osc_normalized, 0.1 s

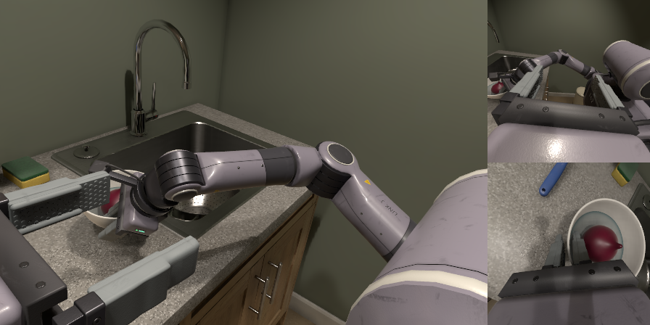R 599 -41 987, 64 13 -76, 63 -65 42, 19. L 331 130 1249, -9 -99 -7, -100 9 -2, 94. Camera 160 272 1428, 44 -76 -48, -82 -56 13

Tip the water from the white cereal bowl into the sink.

[0.030, -0.118, -0.008, 0.019, 0.009, -0.092, 1.00, 0.000, 0.000, 0.000, 0.000, 0.000, 0.000, -1.00]
